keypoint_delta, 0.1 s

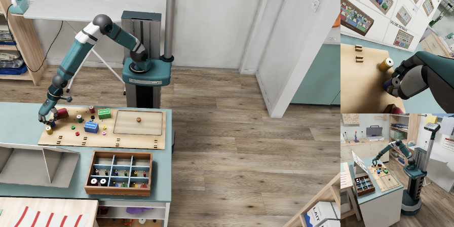R -581 1081 917, 0 100 0, -73 0 -68, 22, tips 15 28 125, 22 65 126, 4 65 126. Base. Camera 1133, 4 73 68, 100 -6 0

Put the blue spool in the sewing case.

R500498500489499490511499510t500507498i500495499m500497499 B500500500
